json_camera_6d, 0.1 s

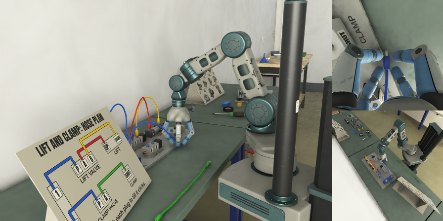R 53 135 1391, -1 98 22, -2 22 -98, 32, tips 0 -27 156, 25 0 155, 0 24 156, -24 0 156. Base. Camera 521, -3 -97 -26
{"arm": {"position": [0.053, 0.135, 1.391], "rotation": [1.000, 0.014, -0.022, -0.024, 0.217, -0.976], "gripper": 0.032, "thumb": [0.000, -0.027, 0.156], "index": [0.025, 0.000, 0.155], "middle": [0.000, 0.024, 0.156], "ring": [-0.024, 0.000, 0.156]}, "base": [0.000, 0.000, 0.000]}

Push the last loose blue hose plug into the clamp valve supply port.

{"arm": {"position": [0.052, 0.135, 1.391], "rotation": [1.000, 0.015, -0.021, -0.024, 0.218, -0.976], "gripper": 0.039, "thumb": [0.000, -0.027, 0.158], "index": [0.027, 0.000, 0.157], "middle": [0.000, 0.026, 0.158], "ring": [-0.026, 0.000, 0.158]}, "base": [0.000, 0.000, 0.000]}
